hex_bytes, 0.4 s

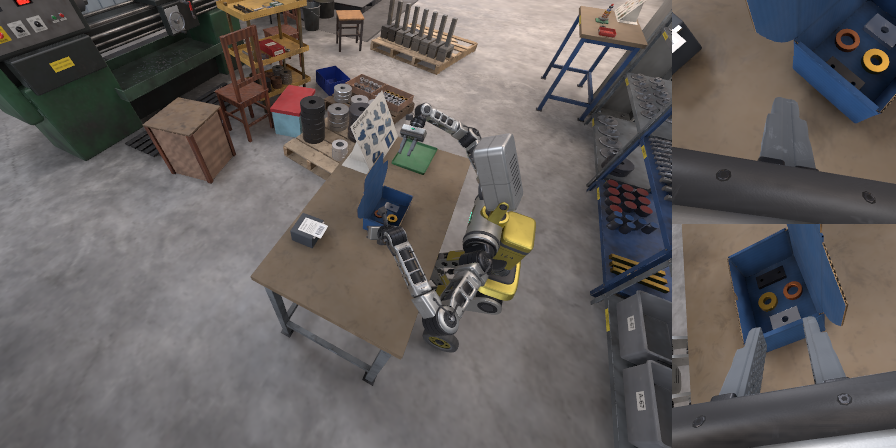R 339 837 1074, -39 62 -69, -81 13 57, 34. L 168 904 668, -20 71 67, 98 16 12, 0. Base. Camera 1081, 1 79 61, 100 -2 0

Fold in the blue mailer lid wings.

94DB0C89F8FF87A6D5B0D8B56538DB6D89E6B0BFF2800800800
